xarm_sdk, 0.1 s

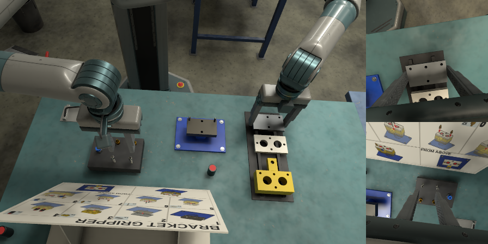R 615 -195 118, 0 0 -100, -34 -94 0, 42. L 615 268 27, 0 1 -100, 35 94 1, 99. Base. Camera 944 -152 756, -48 18 -86, 30 95 3
right.set_servo_cartesian([615.5, -195.4, 118.4, -179.8, 0.0, -20.1])
right.set_gripper_position(281)
left.set_servo_cartesian([614.9, 267.6, 26.7, 179.7, -0.4, 159.7])
left.set_gripper_position(659)
base.move(0.0, 0.0, 0.0)

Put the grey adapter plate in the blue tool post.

right.set_servo_cartesian([615.5, -195.3, 118.4, -179.8, 0.0, -20.1])
left.set_servo_cartesian([614.7, 267.6, 26.7, 179.7, -0.1, 159.7])
left.set_gripper_position(421)
base.move(-0.1, 0.0, 0.0)
